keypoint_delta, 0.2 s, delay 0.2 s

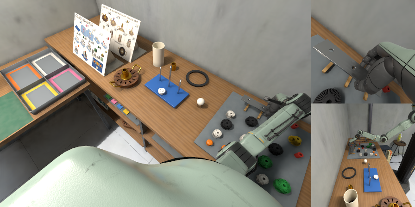R 628 691 428, 3 100 2, 63 -4 78, 42, tips 21 25 149, 27 86 150, 5 85 150, -16 83 145. Base. Camera 767, 0 82 57, 100 0 0

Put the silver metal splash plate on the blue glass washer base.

R414457534508499512489501489t501531491i500480495m500492498r500496499
